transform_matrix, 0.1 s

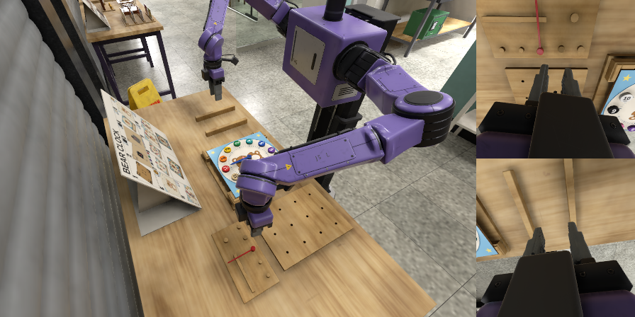R 458 -107 134, 0 0 -100, 17 -99 0, 40. L 514 480 82, 0 -1 -100, -1 -100 1, 25. Base. Camera 636 738 646, -21 -65 -73, -95 32 -2
right matrix: 0.986 0.166 0.004 0.458 0.166 -0.986 0.000 -0.107 0.004 0.000 -1.000 0.134; gripper: 0.040
left matrix: 1.000 -0.011 -0.001 0.514 -0.011 -1.000 -0.012 0.480 -0.001 0.012 -1.000 0.082; gripper: 0.025
base: 0.000 0.000 0.000

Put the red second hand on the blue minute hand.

right matrix: 0.986 0.166 0.003 0.459 0.166 -0.986 0.000 -0.107 0.003 0.000 -1.000 0.134
left matrix: 1.000 -0.031 0.002 0.525 -0.031 -1.000 -0.001 0.508 0.002 0.001 -1.000 0.057
